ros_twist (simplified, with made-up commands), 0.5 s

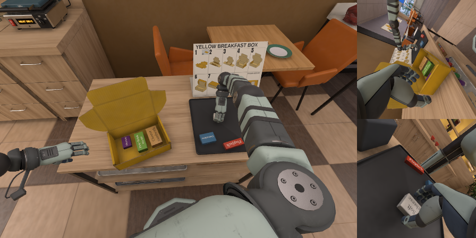R 461 -442 767, -1 0 -100, -83 56 0, 54, tips 12 6 104, 18 73 105, 4 73 105, -11 73 102. L 450 219 913, 26 -16 -95, 0 99 -17, 48, tips 13 -9 105, 18 -69 105, 3 -70 105, -10 -70 102. Base. Head -25 55. Camera 120 -31 1430, 52 -24 -82, -42 -91 0

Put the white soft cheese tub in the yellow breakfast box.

right_twist: {linear: {x: 0.000, y: 0.000, z: -0.005}, angular: {x: 0.00, y: 0.00, z: 0.00}}
right_gripper: {position: 0.055}
right_thumb: {thumb_x: 0.000, thumb_y: 0.000, thumb_z: 0.000}
right_index: {index_x: 0.000, index_y: 0.000, index_z: 0.000}
right_middle: {middle_x: 0.000, middle_y: 0.000, middle_z: 0.000}
right_ring: {ring_x: 0.000, ring_y: 0.000, ring_z: 0.000}
left_twist: {linear: {x: 0.000, y: 0.000, z: 0.000}, angular: {x: 0.00, y: 0.00, z: 0.00}}
left_gripper: {position: 0.048}
left_thumb: {thumb_x: 0.000, thumb_y: 0.000, thumb_z: 0.000}
left_index: {index_x: 0.000, index_y: 0.000, index_z: 0.000}
left_middle: {middle_x: 0.000, middle_y: 0.000, middle_z: 0.000}
left_ring: {ring_x: 0.000, ring_y: 0.000, ring_z: 0.000}
cmd_vel: {linear: {x: 0.000, y: 0.000}, angular: {z: 0.000}}
head: {pan: 0.00, tilt: 0.00}
